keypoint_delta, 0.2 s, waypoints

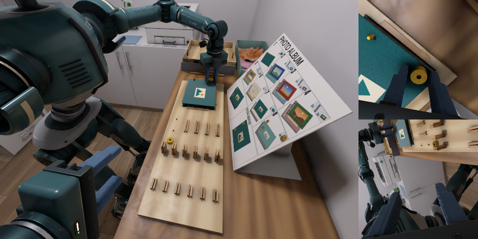R -118 252 138, 17 47 87, -9 89 -46, 51. L 142 413 682, 0 100 0, 96 0 28, 30. Base. Camera 1316, -1 71 71, 100 2 0

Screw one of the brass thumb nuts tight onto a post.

R500500500 L499499501487501523515500477 B500500500
